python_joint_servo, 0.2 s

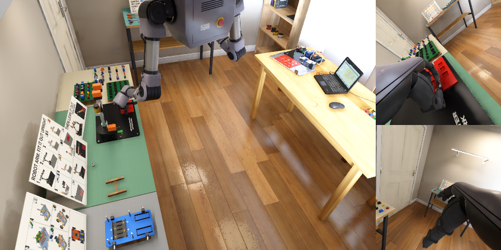R joints -8 14 136 10 -64 29, 473 -276 1247, 43 27 -86, 90 -22 38, 96, tips 15 -12 123, 26 105 124, 5 106 125, -16 106 122, -40 102 103. L joints -17 15 81 48 -29 -46, 334 327 838, 8 -3 -100, -93 35 -9, 9, tips 15 -30 109, 22 -63 110, 5 -43 74, -11 -40 66, -27 -37 59. Torso joints 795. Base. Camera -959 763 1947, 59 -43 -69, -59 -81 0
right.servo_j([-0.138, 0.249, 2.373, 0.178, -1.119, 0.507])
right.gripper.move(0.096)
right.move_thumb(0.015, -0.012, 0.123)
right.move_index(0.026, 0.105, 0.124)
right.move_middle(0.005, 0.106, 0.125)
right.move_ring(-0.016, 0.106, 0.122)
right.move_little(-0.040, 0.102, 0.103)
left.servo_j([-0.288, 0.260, 1.419, 0.837, -0.513, -0.809])
left.gripper.move(0.009)
left.move_thumb(0.015, -0.030, 0.109)
left.move_index(0.022, -0.063, 0.110)
left.move_middle(0.005, -0.043, 0.074)
left.move_ring(-0.011, -0.040, 0.066)
left.move_little(-0.027, -0.037, 0.059)
torso.move(0.795)
base.move(0.000, 0.000, 0.000)

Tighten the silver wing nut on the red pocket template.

right.servo_j([-0.139, 0.253, 2.373, 0.179, -1.118, 0.509])
left.servo_j([-0.277, 0.279, 1.417, 0.911, -0.558, -0.907])
left.gripper.move(0.000)
left.move_thumb(0.014, -0.034, 0.107)
left.move_index(0.022, -0.059, 0.108)
left.move_middle(0.005, -0.044, 0.074)
